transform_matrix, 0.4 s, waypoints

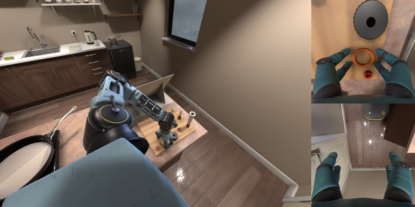R 485 -240 1285, 0 0 -100, 0 100 0, 112, tips 19 -66 131, 19 66 131, -19 66 131, -19 -66 131. L 302 300 937, -1 0 -100, 1 -100 0, 57, tips 19 37 131, 19 -36 131, -19 -37 131, -19 37 131. Base. Head 58 45. Camera 97 70 1582, 37 60 -71, 85 -53 0
right matrix: -1.000 0.002 -0.002 0.485 0.002 1.000 0.000 -0.240 0.002 0.000 -1.000 1.285; gripper: 0.112; thumb: 0.019 -0.066 0.131; index: 0.019 0.066 0.131; middle: -0.019 0.066 0.131; ring: -0.019 -0.066 0.131
left matrix: 1.000 0.009 -0.006 0.302 0.009 -1.000 0.002 0.300 -0.006 -0.002 -1.000 0.937; gripper: 0.057; thumb: 0.019 0.037 0.131; index: 0.019 -0.036 0.131; middle: -0.019 -0.037 0.131; ring: -0.019 0.037 0.131
base: 0.000 0.000 0.000
head: 1.011 0.784

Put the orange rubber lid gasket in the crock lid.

right matrix: -1.000 0.002 -0.001 0.485 0.002 1.000 0.001 -0.240 0.001 0.001 -1.000 1.285
left matrix: 1.000 0.009 -0.007 0.302 0.009 -1.000 0.002 0.300 -0.007 -0.002 -1.000 0.937; gripper: 0.046; thumb: 0.019 0.030 0.131; index: 0.019 -0.030 0.131; middle: -0.019 -0.030 0.131; ring: -0.019 0.030 0.131
head: 1.009 0.784
